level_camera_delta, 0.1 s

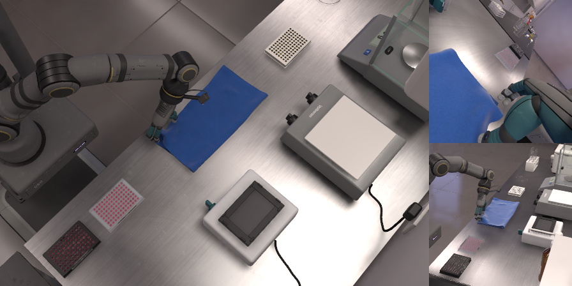R -124 1363 623, 0 100 0, -65 1 -76, 62, tips 13 2 104, 18 77 106, 3 76 105. Camera 2295, 1 92 39, 100 -1 0

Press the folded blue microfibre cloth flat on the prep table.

R504495496500491500488t500506500i500494500m500495500
